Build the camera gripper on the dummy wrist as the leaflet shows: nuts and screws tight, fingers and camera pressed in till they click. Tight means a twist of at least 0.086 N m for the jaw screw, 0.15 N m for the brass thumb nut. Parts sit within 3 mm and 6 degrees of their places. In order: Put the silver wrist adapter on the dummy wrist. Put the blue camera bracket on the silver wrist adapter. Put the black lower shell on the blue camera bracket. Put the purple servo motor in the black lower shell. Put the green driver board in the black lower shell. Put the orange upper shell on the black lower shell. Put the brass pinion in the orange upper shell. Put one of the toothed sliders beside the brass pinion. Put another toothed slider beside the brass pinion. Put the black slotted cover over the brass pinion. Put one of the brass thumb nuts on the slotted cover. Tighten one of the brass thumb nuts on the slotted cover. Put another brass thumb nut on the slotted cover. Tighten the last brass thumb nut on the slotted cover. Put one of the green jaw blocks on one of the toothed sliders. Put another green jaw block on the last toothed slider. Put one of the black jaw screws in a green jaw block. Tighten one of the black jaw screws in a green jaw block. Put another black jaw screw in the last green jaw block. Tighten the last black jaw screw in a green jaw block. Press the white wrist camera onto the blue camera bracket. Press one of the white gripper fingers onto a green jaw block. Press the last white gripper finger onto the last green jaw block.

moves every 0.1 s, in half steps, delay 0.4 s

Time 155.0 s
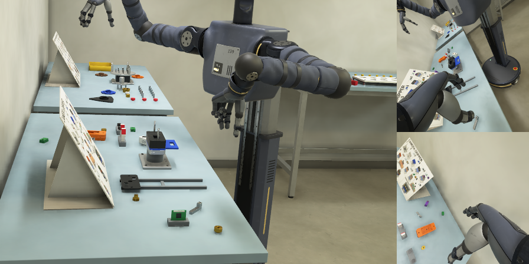C516 R405553799500600500426500433096t515488623i521606624m504606625r487607622l472604602e442563866 L531605633500600500538500408063t515492625i524414625m507414626r490460566l479461559e604568647

hold
B500500500
Ri501500500r500494501l500499500
Ri502500500m501500500r500467498l502482507
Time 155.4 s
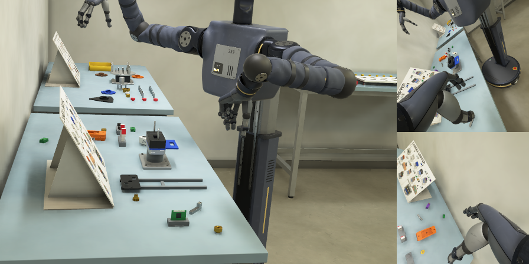C516 R403553794500600500428500430096t515488623i521606624m504606625r487607622l472604602e439563863 L535605633500600500540500409063t515492625i524414625m507414626r490460566l479461559e607568648

Rm502500500r502438474l505451500
Ri502500500r502444453l507437475
Rr503468451l505455455
Rl503483458
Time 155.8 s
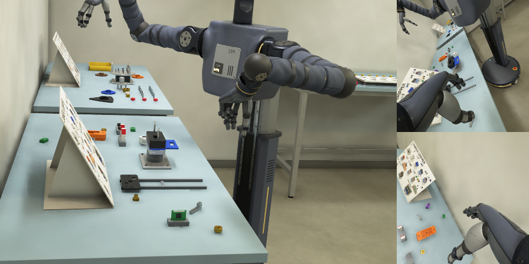C516 R404553795500600500428500431096t515488623i521606624m504606625r487606622l472604602e439563863 L535604633500600500540500409063t515492625i524414625m507414626r490460566l479461559e607568648

Rr500499490l500499479
Rl501500496
Rr501500498l501500498
hold
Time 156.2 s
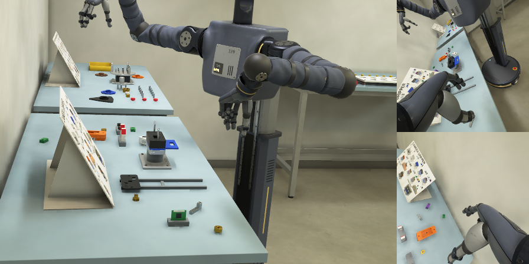C516 R404553795500600500428500431096t515488623i524605624m506606625r490541580l478539582e439563863 L535604633500600500540500409063t515492625i524414625m507414626r490460566l479461559e607568648

Rr500500498
Rr500500498e494504496
hold
R501502497500498500500t500503501i500494501m500497500r500501499e492510492 Le499498498
R497528477500484500500t500511501i500485501m500488500r500501499
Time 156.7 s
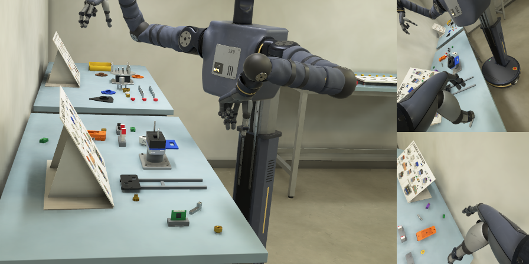C516 R404553795500600500428500431096t515488623i524605624m506606625r491539568l479538561e439563863 L535604633500600500540500409063t515492625i524414625m507414626r490460566l479461559e607568648

R492556456500466500500t500512501i500486501
R488582437500452500500t500513500i500489500m500488500
R488592427500444500500t500511500i500489500m500488500
R488596422500440500500t500513500i500489500m500488500e493524488
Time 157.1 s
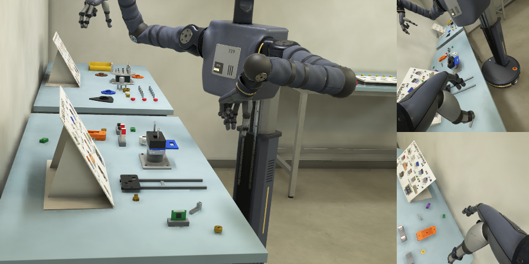C516 R404554794500600500429500429096t515489623i524602625m506604625r490540567l479538560e438565861 L535604633500600500540500408063t515492625i524414625m507414626r490460566l479461559e607568648

R488596422498440501500t500514500i500489500m500488500e481530471
R487596423498442501500t500512500i500488500m500488500e467554444
R486596421498442501500t500510500i500495500m501488500
R487596419497440499500t500508500i500494500m501495500e467568418
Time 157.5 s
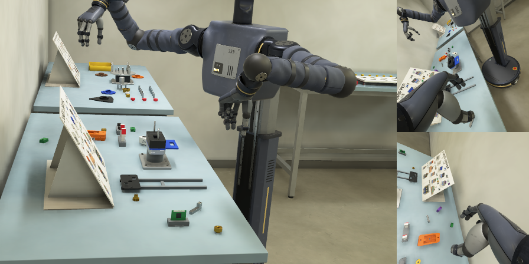C516 R402572780500600501459501409066t515505624i524585626m506588625r490540566l479538560e436572859 L535604633500600500540500409063t515492625i524414625m507414626r490460566l479461559e607568648

R488598420498440501500t500502500m500495500e472558414
R488596422498442501500t500502500m500498500
R488596422498442501500t500503499i500497499m500496499l500501499
R488596422501440502500t500502500i500500499m500499500
